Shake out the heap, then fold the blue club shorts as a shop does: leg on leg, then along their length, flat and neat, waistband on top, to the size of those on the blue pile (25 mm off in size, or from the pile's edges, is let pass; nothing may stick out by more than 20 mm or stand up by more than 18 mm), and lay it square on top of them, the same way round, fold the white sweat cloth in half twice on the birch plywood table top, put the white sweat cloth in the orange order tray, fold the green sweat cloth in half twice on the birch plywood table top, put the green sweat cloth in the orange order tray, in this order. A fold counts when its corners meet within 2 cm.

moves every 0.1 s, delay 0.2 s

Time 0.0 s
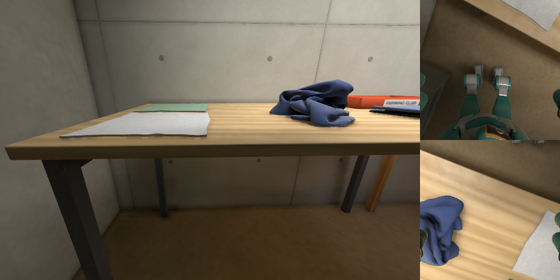C519 R549449326500600500410500457126t500425646i512574647m488574647e606421288 L468459290500600500590500543126t500575645i512426647m488426647e405432267 E474519

hold
R500498500 L500498500
R500493499e499488494 L500492499e501496501
R501486499e499477489 L501485499e502490500
R501479499501500500500e498470487 L501480499501500500500e503483499
R500474499e496467485 L500476499e503479497
R500473499e495466485 L500473500e504477496
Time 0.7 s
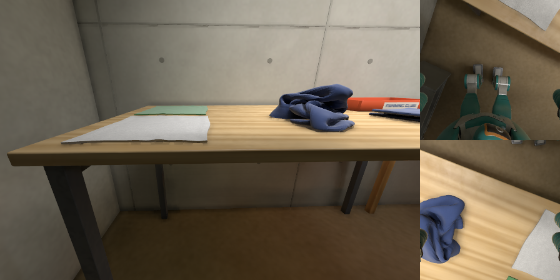C519 R551447325500600500409500459126t500425646i512574647m488574647e606416282 L469457291500600500591500541126t500575645i512426647m488426647e406432269 E474519

R500476499501500501500e496469487 L500476500500500501500e504478496
R500479499e497471489 L500479499e503479496
R501479500e497470489 L501479499501500500500e502478495
R501478499e496468489 L500478499501500500500e502477493
R500477499e496467488 L500478499e502476492
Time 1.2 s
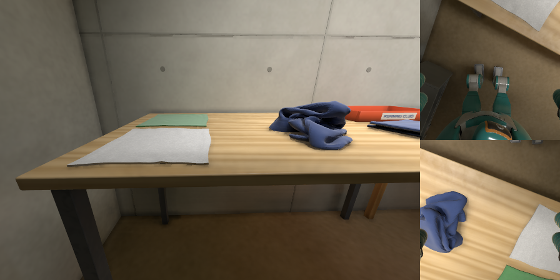C519 R554448322499600501409500458126t500425646i512574647m488574647e607413273 L473457286499600501591500542126t500575645i512426647m488426647e412433261 E474519

R500478499e495466487 L500478499e503476491
R500479499501500500500e495466487 L501479500e503476490
R501478499e493465486 L500478500e504475489
R501478500e491464485 L500478500501500500500e504475487
R500480500e489465486 L500480500e505476486
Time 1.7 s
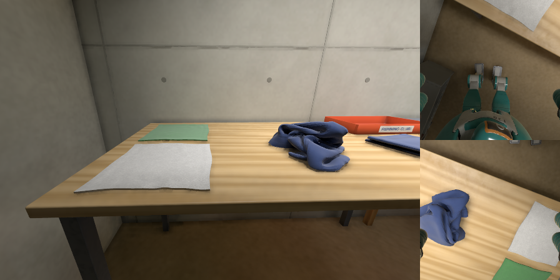C519 R552445320499600502410500457126t500425646i512574647m488574647e602405266 L471454285499600502590500543126t500575645i512426647m488426647e412431255 E474519

R499483501e488467488 L500483501500500500500e506478485
R498488503499500500500e489473493 L499488502499500500500e507481484
R498496504e492483500 L498496503498500499500e505489487
R498503504498500499500e496495505 L498503504498500499500
R499504503e498501505 L499505503
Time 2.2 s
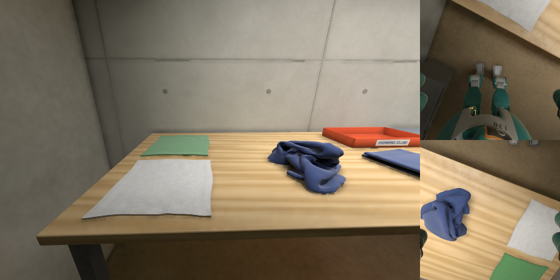C519 R551455325500600501410500457126t500425646i512574647m488574647e596406265 L471464290500600500590500543126t500575645i512426647m488426647e415436251 E474519

hold
R501497499501500501500
R501497498
E497500
E478503
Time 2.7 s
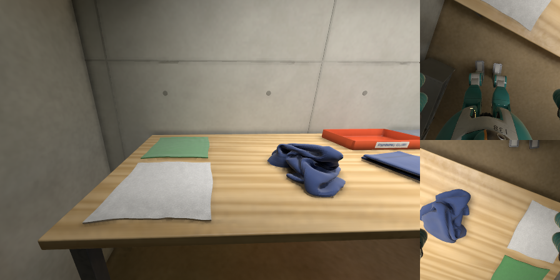C518 R556459321500600500410500457126t500425646i512574647m488574647e601409262 L476469285500600500590500543126t500575645i512426647m488426647e420440246 E474519

E449507
E421511
E409512
E420511
E449507
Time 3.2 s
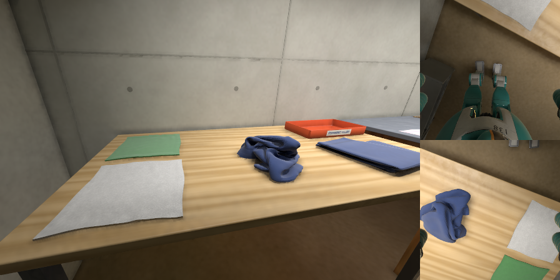C520 R536458332500600500418500443126t500425646i512574647m488574647e590408280 L462468283500600500582500557126t500575645i512426647m488426647e414439235 E459521

hold
hold
hold
hold
hold
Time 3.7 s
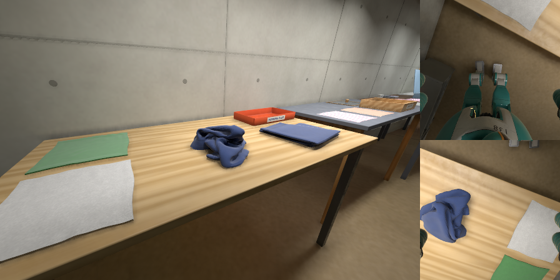C522 R507459336500600500437500422126t500425646i512574647m488574647e573409302 L450468269500600500563500578126t500575645i512426647m488426647e417440209 E449522

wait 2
B501498499
B501494496
B502490493
B503487491
B505484489
B505480487
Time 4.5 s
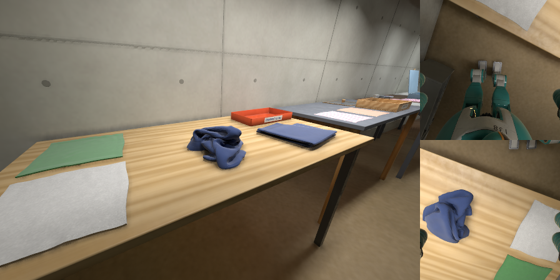C522 R508459339500600500437500422126t500425646i512574647m488574647e573409304 L451468271500600500563500578126t500575645i512426647m488426647e418440210 E449522

B506477485
B506474482
B507471480
B507469479
B508467478
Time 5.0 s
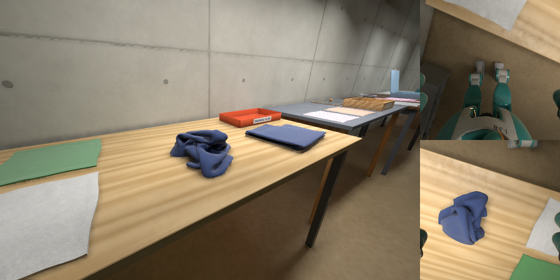C522 R508456335500600500437500422126t500425646i512574647m488574647e574406301 L451465269500600500563500578126t500575645i512426647m488426647e417437209 E449522

B509465476
B509464475
B509463475
B509462474
B509461474
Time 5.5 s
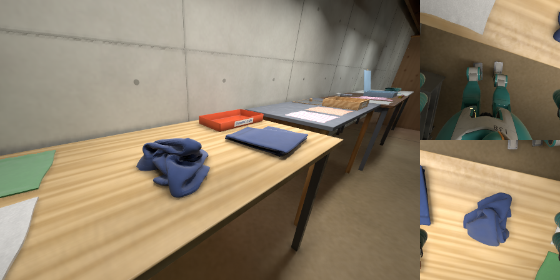C522 R505460336500600500437500422126t500425646i512574647m488574647e571410301 L448470269500600500563500578126t500575645i512426647m488426647e415441209 E449522

B509461474
B509461474
B509462474
B509463475
B509465476
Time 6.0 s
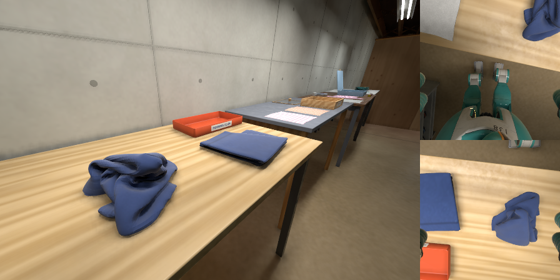C521 R510454341500600500437500422126t500425646i512574647m488574647e576405307 L453464274500600500563500578126t500575645i512426647m488426647e420436214 E449522

B508467477
B507469478
B507470480
B507473482
B506476484
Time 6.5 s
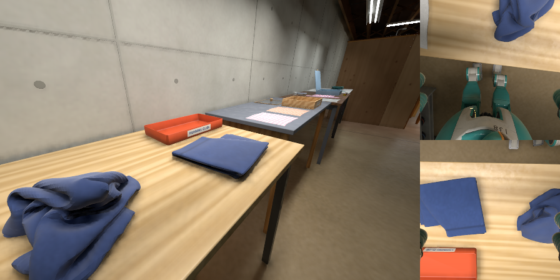C522 R509458338500600500436500423126t500425646i512574647m488574647e574409303 L451468272500600500564500577126t500575645i512426647m488426647e417440213 E449522

B505479486
B504483488
B504486490
B503490493
B502493496
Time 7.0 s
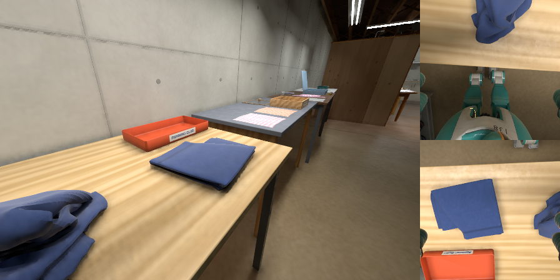C522 R509460340500600500437500422126t500425646i512574647m488574647e575410306 L452469273500600500563500578126t500575645i512426647m488426647e419441213 E448522

hold
hold
hold
hold
hold
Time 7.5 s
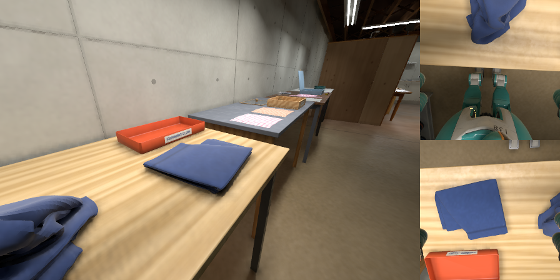C522 R508460340500600500438500422126t500425646i512574647m488574647e574410306 L451470273500600500562500578126t500575645i512426647m488426647e418441213 E449522

hold
hold
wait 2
E513503
E539510
E573518
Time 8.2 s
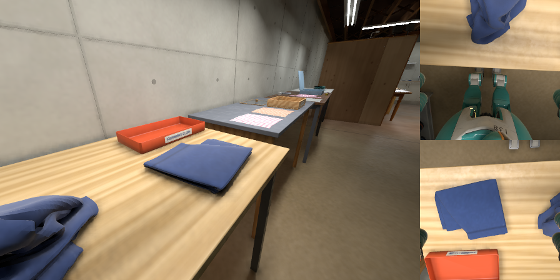C522 R508460341500600500438500422126t500425646i512574647m488574647e574410307 L451470273500600500562500578126t500575645i512426647m488426647e418441213 E449522

E605526
E626531
E632533
E623531
E598525
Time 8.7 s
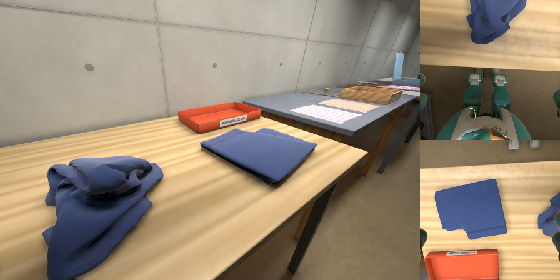C526 R541457329500600500416500446126t500425646i512574647m488574647e592408275 L465467283500600500584500554126t500575645i512426647m488426647e415439236 E480530

E563516
hold
hold
hold
hold
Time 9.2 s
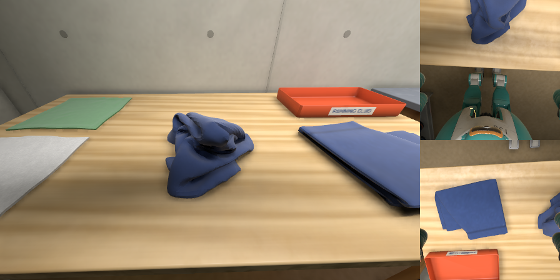C535 R589451294500600500400500498126t500425646i512574647m488574647e605402222 L501461294500600500600500503126t500575645i512426647m488426647e434432281 E500535

hold
hold
L497501500500497500500
L494503500500492500500e490495497
L490505499500488500500e485490494
L487505499500486500500e482487491
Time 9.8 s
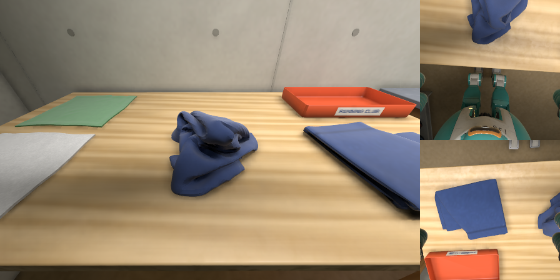C535 R589451291500600500400500501126t500425646i512574647m488574647e603401218 L499461294500600500600500507126t500575645i512426647m488426647e432431282 E500535

L485505499500484500500e480484488
L484506499500482500500e479483487
L484507500500481500500e481489490
L484506500500481500500
L484505499500482500500
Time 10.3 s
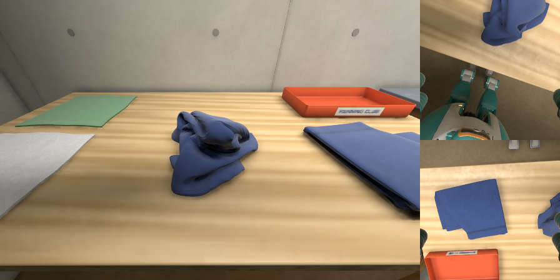C535 R589451290500600500400500501126t500425646i512574647m488574647e603401218 L492465293499600500593500536126t500575645i512426647m488426647e421424276 E500535

L484506499500482500500
L484507499500481500500
L484507499500481500500
L484506499499482500500
L484506499499482500500
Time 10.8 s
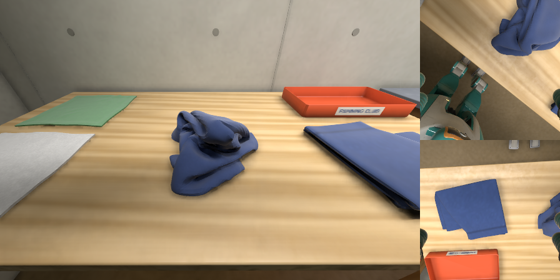C535 R589451290500600500400500501126t500425646i512574647m488574647e603401218 L483468293500600501575500566126t500575645i512426647m488426647e413424273 E500535

L484506499500482500500
L484506500500481500500
L484507500500481500500
L484507499500482500500
L484507499500482500500
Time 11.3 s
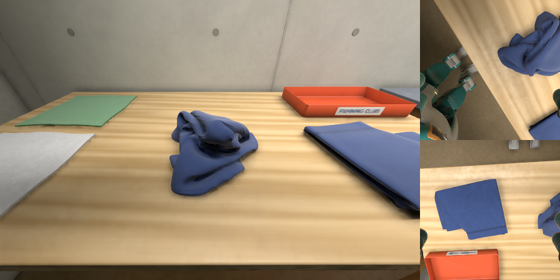C535 R589451290500600500400500501126t500425646i512574647m488574647e603401218 L474471292500600500548500588126t500575645i512426647m488426647e404424269 E500535

L484507499500482500500e486498489
L484506500500481500500
L484506499500481500500
L484507500500482500500
L484506500500482500500
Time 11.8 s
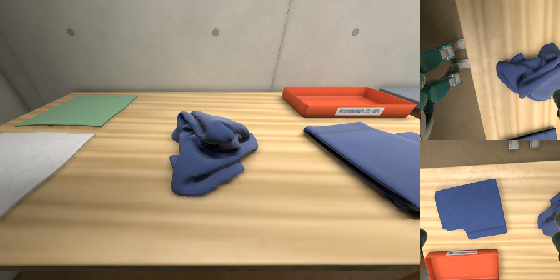C535 R589451290500600500400500501126t500425646i512574647m488574647e603401218 L466475292500600500514500599126t500575645i512426647m488426647e397425264 E500535

L484506499500481500500
L484507499500481500500
L484507499500482500500
L484507499500482500500
L484506499500482500500
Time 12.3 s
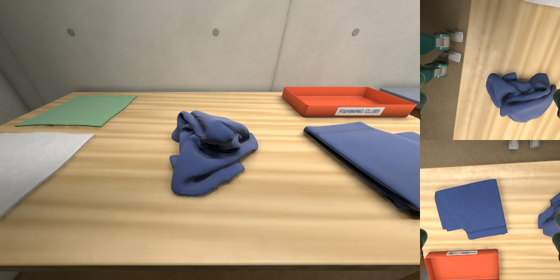C535 R589451290500600500400500501126t500425646i512574647m488574647e603401218 L457478292500600500480500598126t500575645i512426647m488426647e390426259 E500535

L485506500500482500500
L486506500500483500500
L488505499500486500500
L491503499500489500500
L493503500500493500500
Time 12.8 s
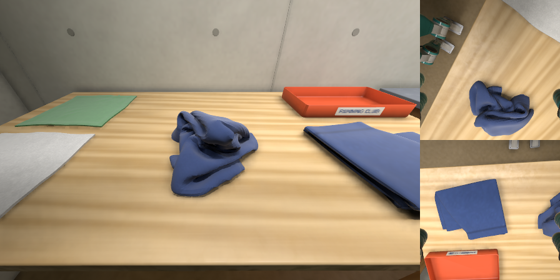C535 R589451290500600500400500501126t500425646i512574647m488574647e603401218 L449482292500600501450500586126t500575645i512426647m488426647e384428254 E500535

L496502500499496500500
hold
L500500500500500501500
hold
hold
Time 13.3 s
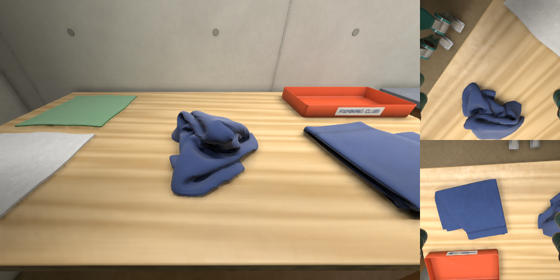C535 R589451290500600500400500501126t500425646i512574647m488574647e603401218 L447482291500600500444500583126t500575645i512426647m488426647e383428253 E500535

hold
R501500500
R504500498
R508500496501501501500
R512500494502502502500
R516501492502502502500
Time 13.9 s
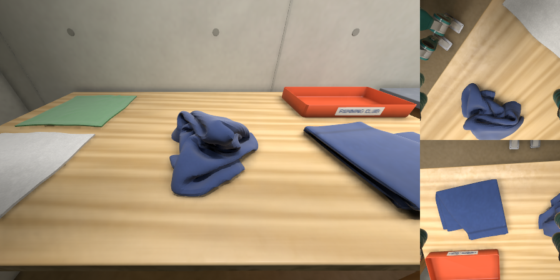C535 R591451289499600501400499502126t500425646i512574647m488574647e605402216 L447482291500600500444500583126t500575645i512426647m488426647e383428253 E500535

R518502490501502502500
R520504489501502503500e517510486
R521507488501501504500e520514485
R520510488501501504500e522518485
R519515489501500505500e524523488
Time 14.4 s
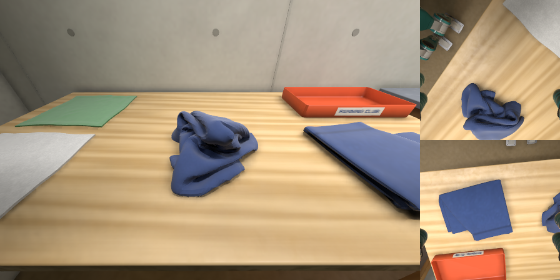C535 R600452284494600504400493504126t500425646i512574647m488574647e614408209 L447482291500600500444500583126t500575645i512426647m488426647e383428252 E500535

R515518490501498506500e525526490
R511522492500497506500e525529494
R506525495500496505500e524531499
R500527499499494505500e522533505
R493529502499491505500e520535511 L500500501
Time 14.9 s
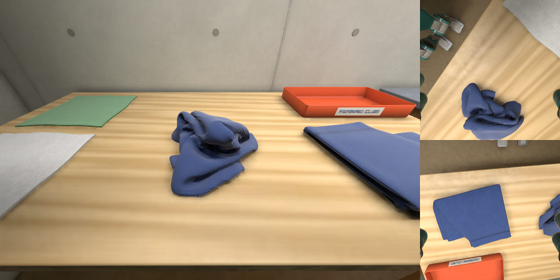C535 R607463280483598505401483501126t500425646i512574647m488574647e628423205 L447483291500600500444500583126t500575645i512426647m488426647e383428253 E500535

R486529505499489505500e517535516
R479527508500487504500e513534522
R474526510500486503500e510532528
R469523511500484501500e505527533
R463517512501482500500e501522537
